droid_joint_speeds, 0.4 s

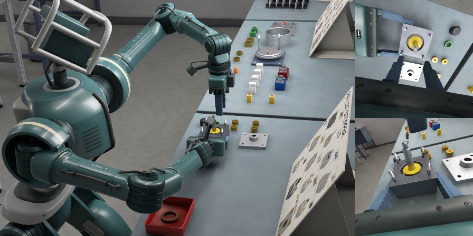R joints 83 11 -102 93 -37 10 -63, 398 218 28, -4 96 -29, 100 5 0, 84. L joints -45 129 57 107 117 -87 50, 421 251 123, 0 0 -100, -5 100 0, 42. Torso joints 280. Base. Camera 798 -1342 943, -28 84 -46, 96 28 -7

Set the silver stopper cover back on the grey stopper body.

[0.01, 0.00, 0.00, 0.00, 0.00, 0.00, 0.00, 0.33, -0.34, 0.30, 0.01, -0.68, -0.04, 0.07, -0.37, 0.62, -0.001, 0.000, 0.000, 0.000]
